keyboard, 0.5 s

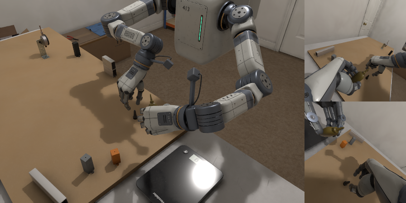R -75 572 684, 0 100 0, -75 0 -66, 14, tips 15 27 125, 15 67 126, 6 44 75, -10 40 66, -21 39 60. L 0 496 557, -10 62 78, 99 -2 15, 22, tips 15 -29 124, 21 -67 125, 3 -66 125, -13 -63 122, -28 -63 109. Camera 641, -1 63 77, 100 1 0

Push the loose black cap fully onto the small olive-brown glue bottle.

R> f3 x4 thumb 0 4 -1 index 1 -4 -1 L> f1 s1 x15
